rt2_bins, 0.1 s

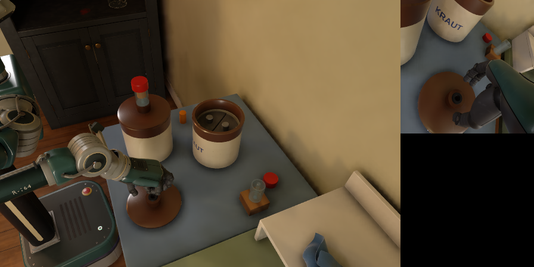R 305 -419 842, 0 1 -100, 98 -18 0, 60, tips 15 9 124, 24 84 125, 6 84 125, -10 40 66, -21 39 59. Camera 201 -848 1491, 35 59 -72, 87 -50 1

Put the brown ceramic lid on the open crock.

0 129 128 128 128 128 128 95 128 128 128 128 128 128 128 128 128 128 128 128 128 128 128
